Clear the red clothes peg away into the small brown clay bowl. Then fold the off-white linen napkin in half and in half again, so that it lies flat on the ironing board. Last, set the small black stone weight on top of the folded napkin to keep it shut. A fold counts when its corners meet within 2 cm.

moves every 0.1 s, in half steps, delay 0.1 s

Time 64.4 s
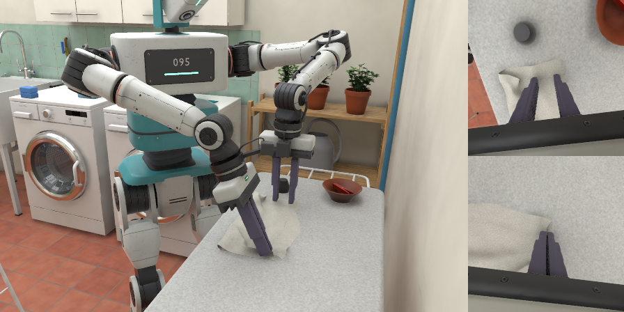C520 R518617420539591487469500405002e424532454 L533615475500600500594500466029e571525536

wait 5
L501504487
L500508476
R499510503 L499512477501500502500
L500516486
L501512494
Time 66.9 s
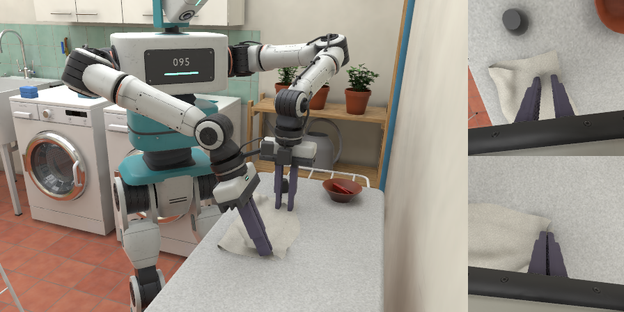C520 R518617420539591487469500405002e424532454 L533618470500600500594500465018e569527532

L500506500500500500491
L498504501500500500495
hold
L501506502
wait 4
L501508502
hold
L501506502
hold
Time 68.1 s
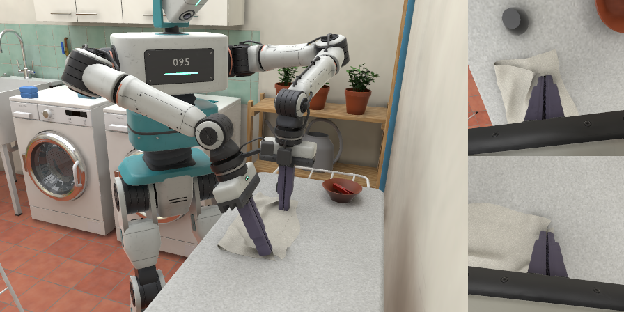C520 R518617420539591487469500405002e424532454 L533618470500600499594500465002e569527532

hold
hold
hold
hold
L501508502
hold
L501506502
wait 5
L501508502
hold
L501506502
hold
hold
hold
hold
L501508502
hold
L501506502
hold
hold
hold
hold
L501508502
hold
L501506502
hold
hold
hold
L501508502
hold
L501506502
hold
hold
hold
L501508502
hold
hold
R502502499500500500500
hold
hold
R499502498
R500502500
hold
hold
hold
R502502499500500500528
R500506500501500502500
R498508501
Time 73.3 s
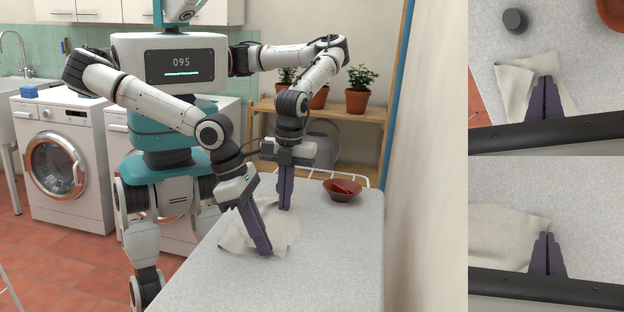C520 R518617420539591487469500405002e425532454 L533618470500600499594500465002e569528532

R498510501501498502500
hold
hold
hold
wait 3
R499492506 L504496502503500501500
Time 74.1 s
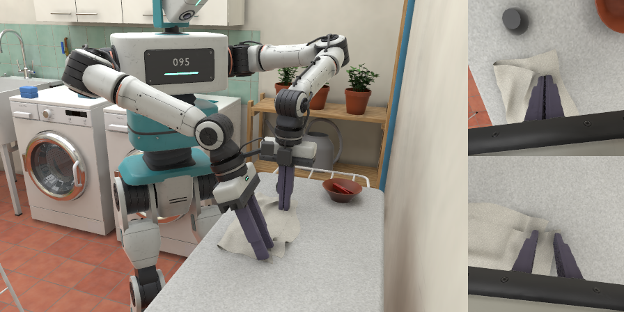C520 R517617420539591487469500405030e425533454 L533618470500600499594500465002e569528532

R498476508501500502500 L506486505
R502468506 L509482513502498499500
R505474511 L511484527
R508480512 L513488530500500500500
R508488512 L511494527
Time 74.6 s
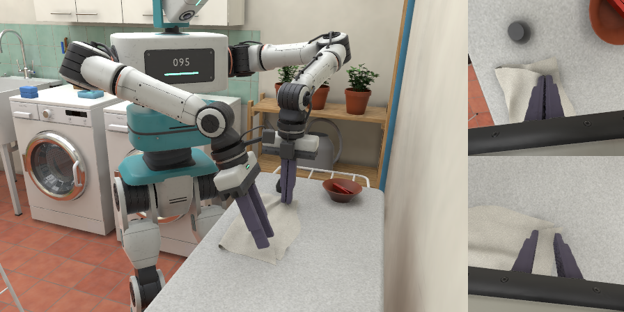C520 R518611422539591488469500405030e424528455 L535614475500600501594500466002e572526537

L506498515
hold
hold
R500500500
R501500502
R510506510 L499498496
